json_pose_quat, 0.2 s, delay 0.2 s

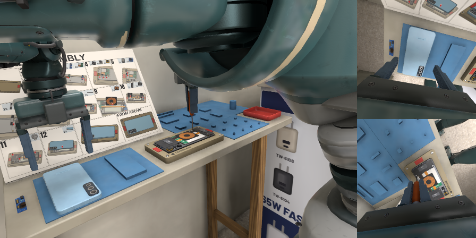R 389 -21 87, 0 0 -100, -95 31 0, 15. L 362 341 74, 0 0 -100, 1 -100 0, 92. Base. Camera -116 395 271, 77 -56 -31, -60 -80 -6
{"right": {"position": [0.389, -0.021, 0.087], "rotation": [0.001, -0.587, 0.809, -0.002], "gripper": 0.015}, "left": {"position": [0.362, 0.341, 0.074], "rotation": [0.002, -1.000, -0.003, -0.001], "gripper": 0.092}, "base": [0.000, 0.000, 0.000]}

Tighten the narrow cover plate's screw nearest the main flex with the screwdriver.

{"right": {"position": [0.388, -0.021, 0.088], "rotation": [0.001, -0.882, 0.472, -0.001], "gripper": 0.000}}
